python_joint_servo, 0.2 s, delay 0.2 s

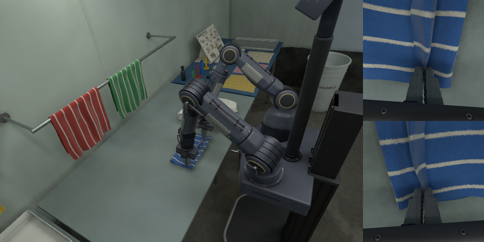R joints -19 56 -12 106 -33 21 -47, 459 -103 847, 10 0 -100, 100 0 10, 2. L joints -14 54 -10 108 -42 20 -43, 454 130 844, 10 1 -99, -99 0 -10, 2. Torso joints 593. Base. Camera -3 812 1772, 44 -66 -61, -87 -48 -11
right.servo_j([-0.340, 0.980, -0.206, 1.842, -0.573, 0.361, -0.819])
right.gripper.move(0.002)
left.servo_j([-0.249, 0.951, -0.170, 1.881, -0.728, 0.348, -0.747])
left.gripper.move(0.002)
torso.move(0.593)
base.move(0.000, 0.000, 0.000)

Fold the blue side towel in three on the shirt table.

right.servo_j([-0.339, 0.982, -0.206, 1.840, -0.573, 0.361, -0.819])
right.gripper.move(0.016)
left.servo_j([-0.249, 0.951, -0.170, 1.881, -0.728, 0.348, -0.746])
left.gripper.move(0.016)
